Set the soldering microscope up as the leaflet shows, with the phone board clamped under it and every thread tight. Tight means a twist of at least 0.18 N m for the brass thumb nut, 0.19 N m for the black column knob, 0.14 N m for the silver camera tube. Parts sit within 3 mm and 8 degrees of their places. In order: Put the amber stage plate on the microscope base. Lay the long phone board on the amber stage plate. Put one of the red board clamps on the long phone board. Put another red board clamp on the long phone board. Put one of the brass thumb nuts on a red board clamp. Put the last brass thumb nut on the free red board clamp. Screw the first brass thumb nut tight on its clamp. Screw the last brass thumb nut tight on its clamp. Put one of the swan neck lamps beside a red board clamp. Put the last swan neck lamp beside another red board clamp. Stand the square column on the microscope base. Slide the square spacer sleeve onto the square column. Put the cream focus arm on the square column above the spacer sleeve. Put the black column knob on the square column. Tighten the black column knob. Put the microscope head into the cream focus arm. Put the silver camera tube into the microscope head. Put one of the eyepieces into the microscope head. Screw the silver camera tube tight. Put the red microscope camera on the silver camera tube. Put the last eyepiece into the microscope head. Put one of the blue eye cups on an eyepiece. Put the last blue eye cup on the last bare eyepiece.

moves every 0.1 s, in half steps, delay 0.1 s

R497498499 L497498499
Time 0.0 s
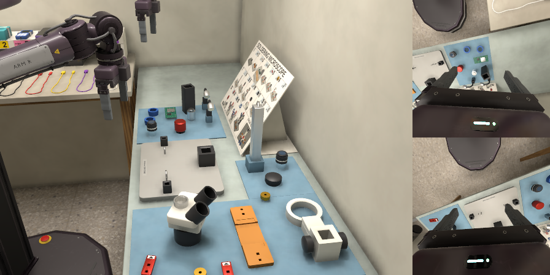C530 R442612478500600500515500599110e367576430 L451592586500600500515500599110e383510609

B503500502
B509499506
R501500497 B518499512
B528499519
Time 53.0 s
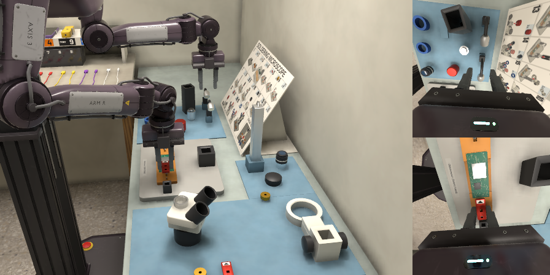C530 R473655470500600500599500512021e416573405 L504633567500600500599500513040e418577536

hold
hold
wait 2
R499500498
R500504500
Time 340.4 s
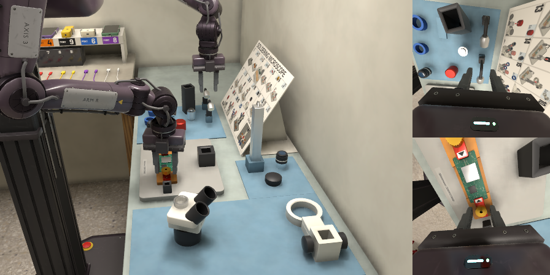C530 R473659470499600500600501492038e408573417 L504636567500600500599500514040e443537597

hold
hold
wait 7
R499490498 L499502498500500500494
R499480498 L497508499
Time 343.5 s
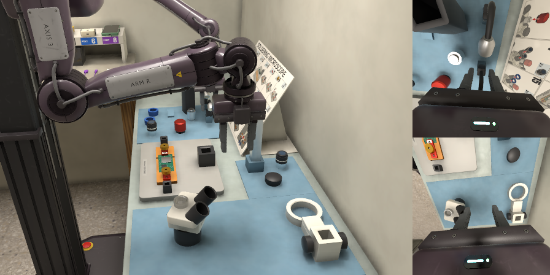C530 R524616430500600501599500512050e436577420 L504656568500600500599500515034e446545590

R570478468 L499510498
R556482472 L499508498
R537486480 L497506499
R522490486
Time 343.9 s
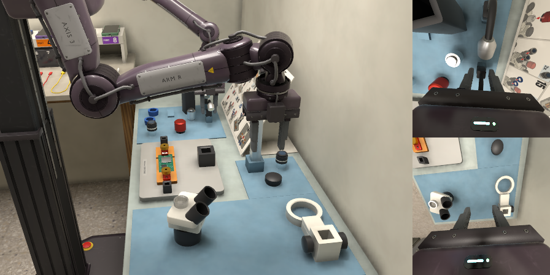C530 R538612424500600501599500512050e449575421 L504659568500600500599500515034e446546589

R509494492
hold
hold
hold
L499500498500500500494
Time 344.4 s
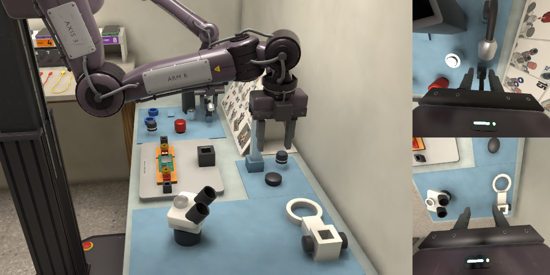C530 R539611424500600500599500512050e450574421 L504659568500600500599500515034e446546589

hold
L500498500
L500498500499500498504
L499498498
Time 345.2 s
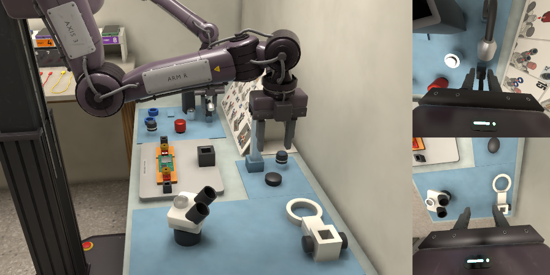C530 R539611424500600500599500512050e450574421 L504659568501600500599500516020e446546589

L499498498500500500500
hold
hold
hold
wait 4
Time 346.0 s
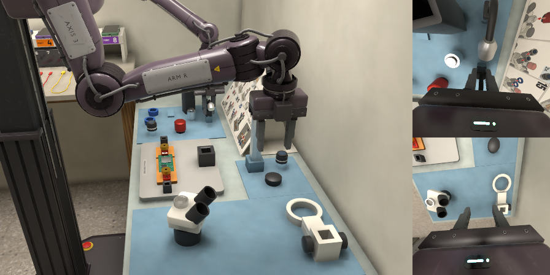C530 R539611424500600500599500512050e450574421 L504659568500600500599500516019e446546589

L499494498
L499488498
L499482498
L498478497
L498476497
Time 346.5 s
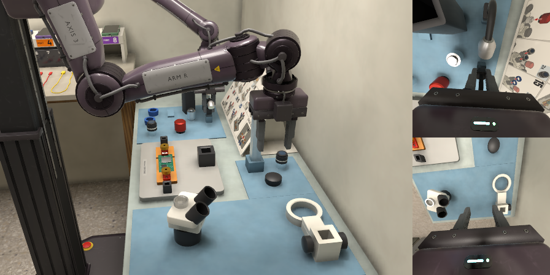C530 R539611424500600500599500512050e450574421 L504655568501600500599499516019e445545590

L498472497
L497460495
L494448492
L485436488
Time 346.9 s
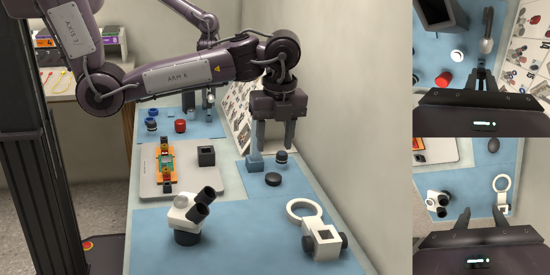C530 R539611424500600500599500512050e450574421 L504646567501600500599499516019e443542594

L476432478
L462454453
L450482432501502502500
L442496424
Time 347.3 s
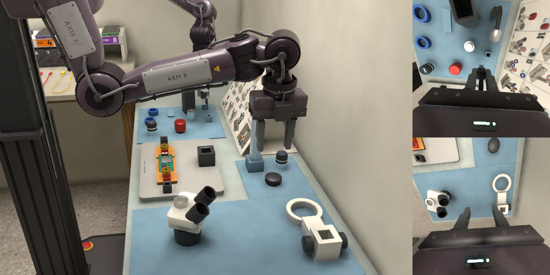C530 R539611424500600500599500512050e450574421 L495638556500600500599500515019e440539597

L440500422
L440504422
L441504419500502500500e504520485
L441504419
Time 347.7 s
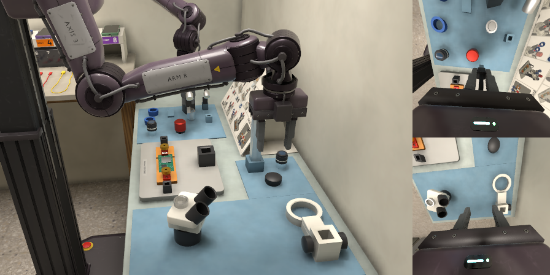C530 R539611424500600500599500512050e450574421 L483639541500600500599500515019e438543595

L439504420
L438504421498502501500
L444504427
L458516449
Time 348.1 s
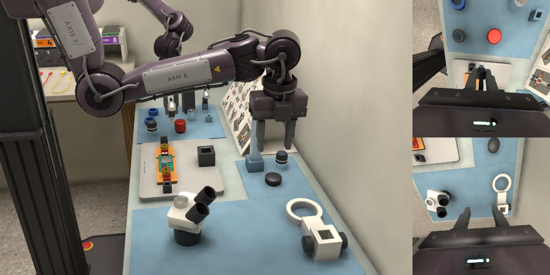C530 R539611424500600500599500512050e450574421 L470640523500600500599500514019e439550589

L476526471
L486530486
L493528493
L497520495
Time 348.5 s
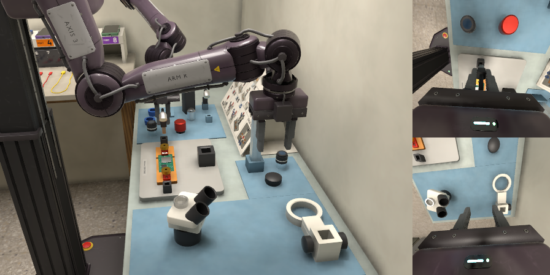C530 R539611424500600500599500512050e450574421 L467647519500600500599500514019e438553586

L498510497
hold
L497500499
L498500501
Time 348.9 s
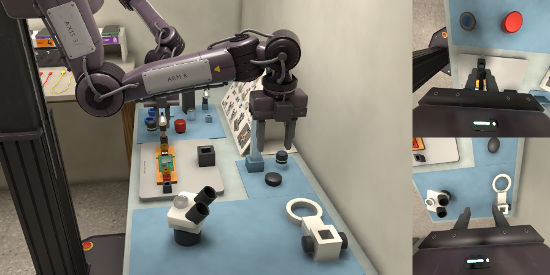C530 R539611424500600500599500512050e450574421 L466648519500600500599500514019e438554586

hold
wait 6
L498500501
L498504501
L497506499
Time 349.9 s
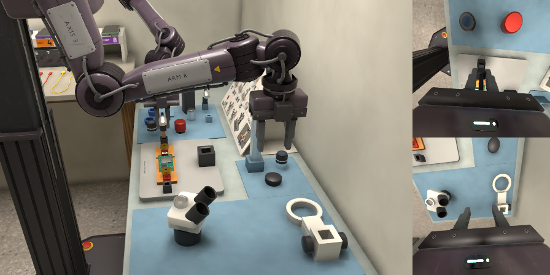C530 R539611424500600500599500512050e450574421 L467648519500600500599500514019e438554586

L496508498
L497508499
L497508499
L496508498
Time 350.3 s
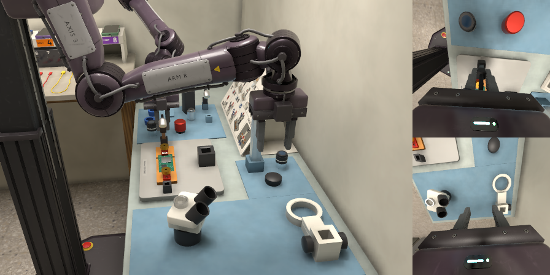C530 R539611424500600500599500512050e450574421 L466650519500600500599500514019e438554585

L498508497
L498508497
L498510497
L499510498
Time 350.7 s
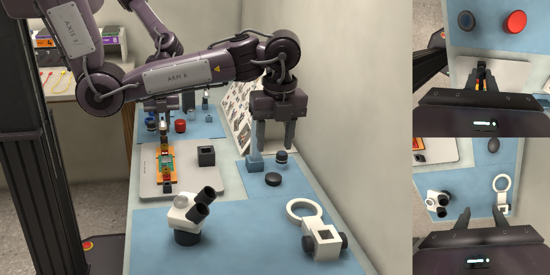C530 R539611424500600500599500512050e450574421 L466653519500600500599500514019e438555585

L499508498
L499508498
L499508498
L499506498
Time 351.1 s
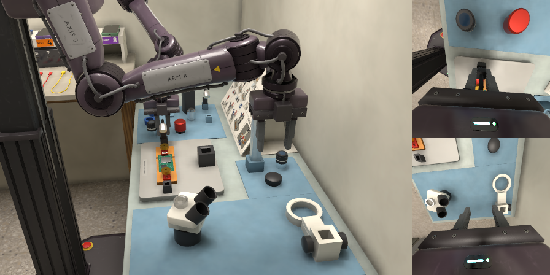C530 R539611424500600500599500512050e450574421 L466655519500600500599500514019e438555584

L496506498
L496506498
L499498498
hold
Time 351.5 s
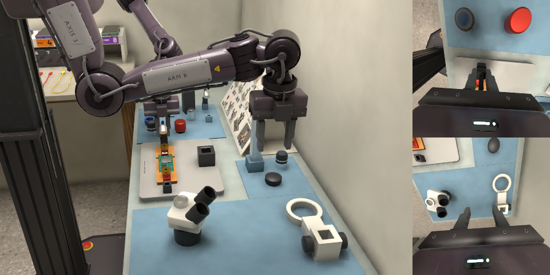C530 R539611424500600500599500512050e450574421 L466656519500600500599500514019e438555584

hold
hold
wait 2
L499500498500500500517
hold
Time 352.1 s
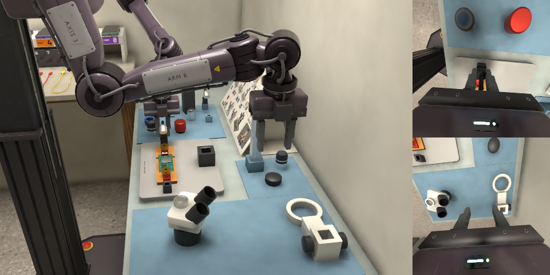C530 R539611424500600500599500512050e450574421 L466656519500600500599500514019e438555584

hold
hold
L496498501
L496498501
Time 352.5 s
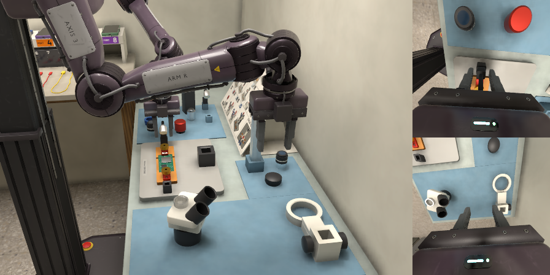C530 R539611424500600500599500512050e450574421 L466655519500600500599500514036e438556584

hold
hold
L498490501
L500478500
L499464498
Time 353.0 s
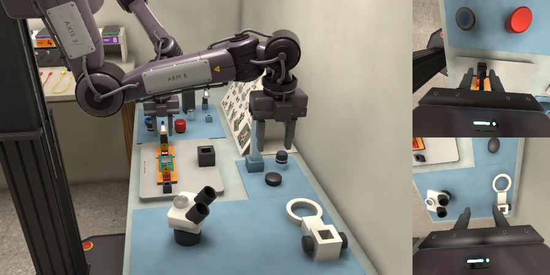C530 R539611424500600500599500512050e450574421 L466653519500600500599500514036e437555585

L498454497
L499444498
L500438500
L498436501
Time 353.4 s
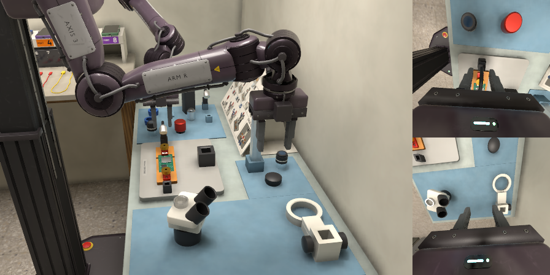C530 R539611424500600500599500512050e450574421 L466643519500600500599500514036e438553586

L501440504500500500503e523480509
L507452517e532464519
L516464538e530450530
L524480561500500500497e510442539
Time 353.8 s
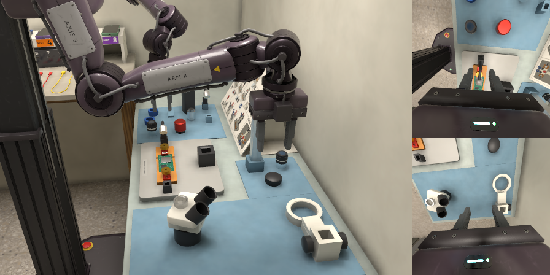C530 R539612424500600500599500512050e450574421 L468630523500600500599500514039e443545591

L532494577
L536500586
L538500590
L538498590
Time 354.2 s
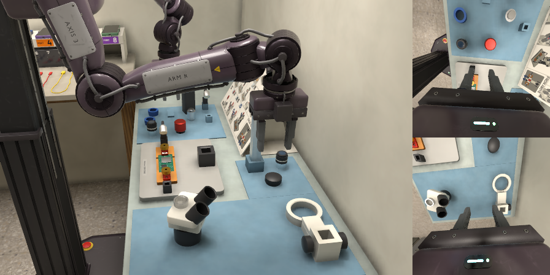C530 R539611424500600500599500512050e450574421 L475630539500600500599500514034e438535600

L540498591502498499500
L538498593
L538496590
L540494589
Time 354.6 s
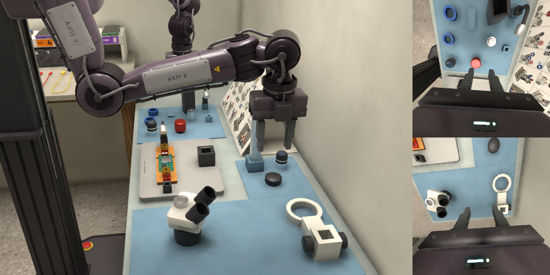C530 R539611424500600500599500512050e450574421 L486629562500600500599500514034e433528604

L540494589
L540498591500498500500
L538502590
L538504585
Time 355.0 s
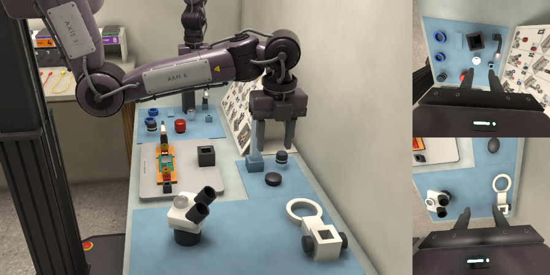C530 R539611424500600500599500512050e450574421 L495629583500600500599500515034e433525605

L535508578
L525518555
L511532531
L503542512
